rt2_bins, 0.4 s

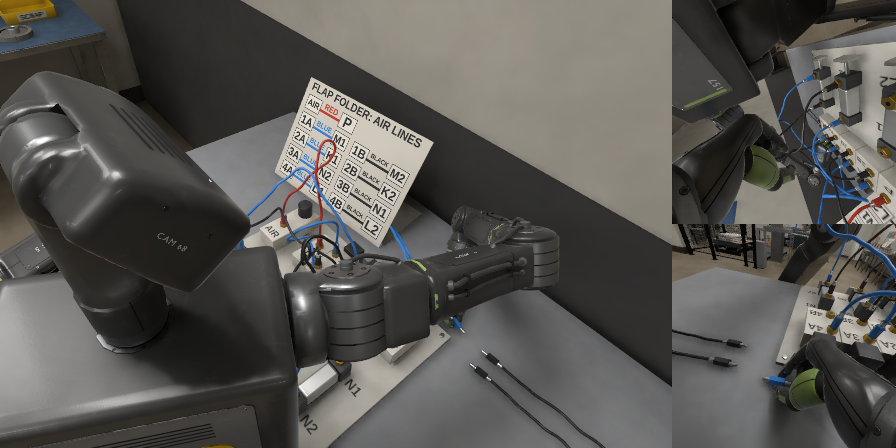R 211 -538 5, -44 -19 -88, -40 92 0, 1, tips 15 34 124, 16 57 125, 6 44 66, -10 41 58, -21 40 53. L 311 -80 217, 18 -92 -34, 98 19 0, 11, tips 15 -28 124, 15 -66 125, 6 -43 74, -10 -40 66, -21 -39 60. Base. Camera -228 -118 826, 68 -19 -71, -22 -97 6

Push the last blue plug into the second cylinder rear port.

0 128 128 141 128 128 128 255 128 128 128 128 128 128 128 129 126 128 129 127 128 129 127 128 128 128 128 128 128 225 128 128 128 128 128 128 128 128 128 128 128 128 128 128 128 128 128 128
